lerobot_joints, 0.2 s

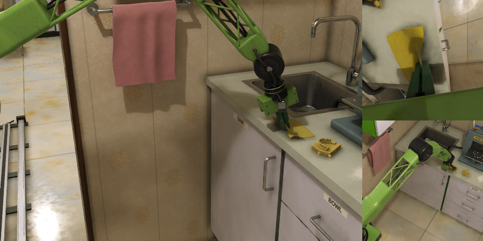R joints 15 57 82 10 23 70, 1039 -254 880, 31 -2 -95, -95 6 -31, 2. Torso joints 711. Base. Camera 335 -1376 1490, 28 87 -41, 95 -31 -2
{"j1.pos": 15.5, "j2.pos": 56.9, "j3.pos": 82.4, "j4.pos": 9.6, "j5.pos": 23.4, "j6.pos": 69.6, "grip.pos": 2, "t1.pos": 710.8, "forward.pos": 0.0, "left.pos": 0.0, "turn_left.pos": 0.0}

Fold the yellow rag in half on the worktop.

{"j1.pos": 15.3, "j2.pos": 57.1, "j3.pos": 81.1, "j4.pos": 6.8, "j5.pos": 27.3, "j6.pos": 72.4, "grip.pos": 12, "t1.pos": 710.8, "forward.pos": 0.0, "left.pos": 0.0, "turn_left.pos": 0.0}
